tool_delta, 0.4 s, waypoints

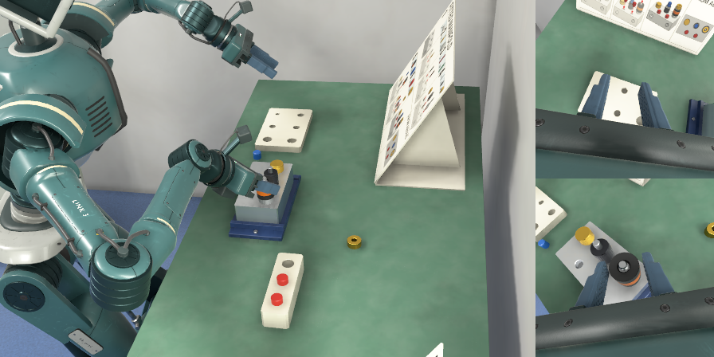R -73 837 1167, 59 64 49, 64 0 -77, 45. L -51 769 1537, 76 65 -5, -7 0 -100, 38. Base. Camera 1799, -5 58 82, 100 8 0

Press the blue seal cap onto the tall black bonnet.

R532519461500499501500 L461544517480497518495 B500500500
